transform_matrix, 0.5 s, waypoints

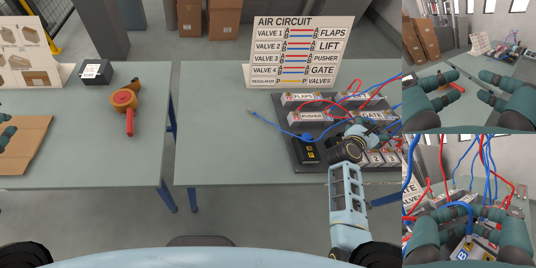R 494 -588 947, 58 -80 -17, -81 -59 2, 0, tips 19 -3 110, 19 6 111, -19 11 109, -19 -10 109. L 374 401 1164, 67 -71 -21, -73 -68 1, 26, tips 19 21 109, 19 -21 109, -19 -21 109, -19 21 109. Base. Head 0 57. Camera 122 1 1478, 54 0 -84, 0 -100 0
right matrix: 0.111 -0.810 0.576 0.494 -0.127 -0.587 -0.800 -0.588 0.986 0.016 -0.168 0.947; gripper: 0.000; thumb: 0.019 -0.003 0.110; index: 0.019 0.006 0.111; middle: -0.019 0.011 0.109; ring: -0.019 -0.010 0.109
left matrix: 0.148 -0.730 0.668 0.374 -0.149 -0.684 -0.714 0.401 0.978 0.007 -0.210 1.164; gripper: 0.026; thumb: 0.019 0.021 0.109; index: 0.019 -0.021 0.109; middle: -0.019 -0.021 0.109; ring: -0.019 0.021 0.109
base: 0.000 0.000 0.000
head: 0.000 0.997

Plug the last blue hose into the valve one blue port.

right matrix: 0.123 -0.809 0.575 0.496 -0.120 -0.587 -0.801 -0.586 0.985 0.029 -0.169 0.934; thumb: 0.019 0.007 0.101; index: 0.019 -0.010 0.096; middle: -0.019 -0.003 0.098; ring: -0.019 0.005 0.098
left matrix: 0.148 -0.730 0.668 0.374 -0.149 -0.684 -0.714 0.401 0.978 0.006 -0.210 1.164; gripper: 0.027; thumb: 0.019 0.022 0.109; index: 0.019 -0.022 0.109; ring: -0.019 0.022 0.109
head: -0.002 0.996
